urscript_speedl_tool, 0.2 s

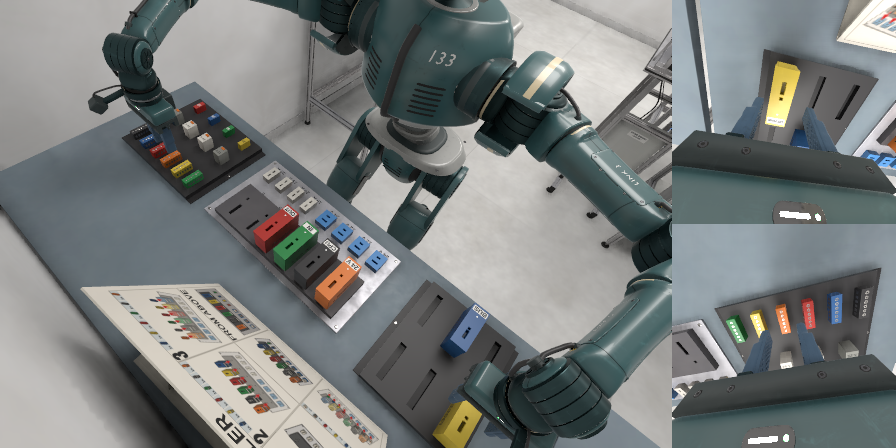R -323 601 580, 0 100 0, -75 0 67, 36. L 282 580 42, 0 100 0, -74 0 67, 56. Base. Camera 668, 10 84 54, 99 -11 0

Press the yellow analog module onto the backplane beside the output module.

speedl(in_tool([0.000, 0.000, 0.000, 0.00, 0.00, 0.00]), a=5) # right
rq_move(172) # right
speedl(in_tool([0.001, -0.014, 0.002, 0.00, 0.00, 0.00]), a=5) # left
rq_move(126) # left
set_base([0.000, 0.000, 0.00])
